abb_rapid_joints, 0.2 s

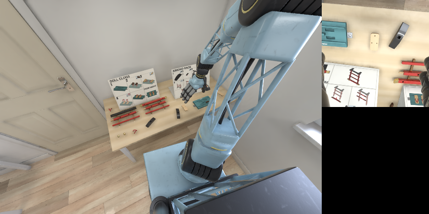R joints 35 16 10 126 -6 38 -121, 504 -223 262, 0 -2 -100, -17 99 -2, 152, tips 0 -93 176, 30 91 178, 0 91 178, -30 90 178. Torso joints 505. Base. Camera 10 183 906, 56 -16 -81, -27 -96 0
MoveAbsJ [35.1,15.6,10.0,126.3,-5.7,37.8,-120.6], vmax, fine, tool0;
g_MoveTo 152.3;
Set_thumb [0.0,-92.8,175.9];
Set_index [30.3,90.8,177.9];
Set_middle [0.0,90.6,178.0];
Set_ring [-30.3,90.5,177.9];
Set_torso [504.6];
Set_base [0.0,0.0,0.0];

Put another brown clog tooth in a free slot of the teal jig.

MoveAbsJ [35.5,15.4,10.5,126.4,-4.7,38.5,-121.5], vmax, fine, tool0;
Set_thumb [0.0,-92.7,176.0];
Set_index [30.3,91.3,177.8];
Set_middle [0.0,90.1,178.6];
Set_ring [-30.3,90.6,177.7];
